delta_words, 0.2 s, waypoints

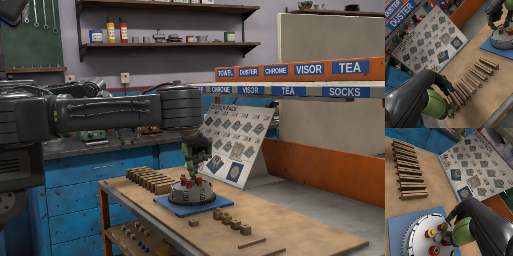R -10 291 1168, 1 100 -1, 32 1 95, 8, tips 15 30 125, 15 63 125, 6 43 74, -10 40 66, -21 39 59. L -242 227 1397, -1 100 -2, -97 -2 -26, 21, tips 15 -29 125, 24 -65 126, 6 -64 125, -10 -41 66, -21 -39 59. Base. Camera 398, -1 14 99, 100 5 0

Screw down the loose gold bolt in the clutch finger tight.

R away 1 ccw 19t500499500i500500500m500500500r500500500l500500500 L up 1t500500500i500501500m500500500r500500500l500500500 B500500500
